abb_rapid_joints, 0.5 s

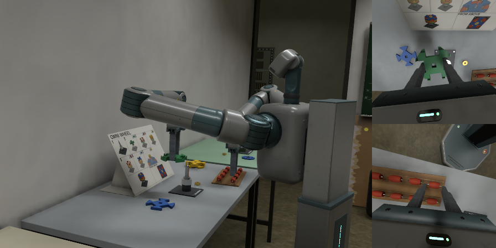R joints 109 36 -119 136 -92 67 70, 421 -159 62, 0 0 -100, -44 90 0, 52. L joints 106 43 -96 121 -78 89 -74, 506 191 177, 0 0 -100, 49 -87 0, 58. Torso joints 655. Base. Camera -627 1360 540, 67 -73 -13, -73 -68 4
T_ROB_R: MoveAbsJ [109.0,36.2,-118.8,136.0,-91.6,67.4,70.2], vmax, fine, tool0;
T_ROB_R: g_MoveTo 51.6;
T_ROB_L: MoveAbsJ [106.0,43.3,-95.9,120.7,-77.7,88.7,-74.1], vmax, fine, tool0;
T_ROB_L: g_MoveTo 57.6;
Set_torso [655.1];
Set_base [0.0,0.0,0.0];

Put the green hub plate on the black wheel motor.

T_ROB_R: MoveAbsJ [109.1,36.3,-118.8,136.1,-91.5,67.4,70.2], vmax, fine, tool0;
T_ROB_L: MoveAbsJ [104.7,33.9,-94.7,121.1,-78.1,86.8,-73.0], vmax, fine, tool0;
T_ROB_L: g_MoveTo 47.4;
Set_base [-0.2,0.1,0.0];
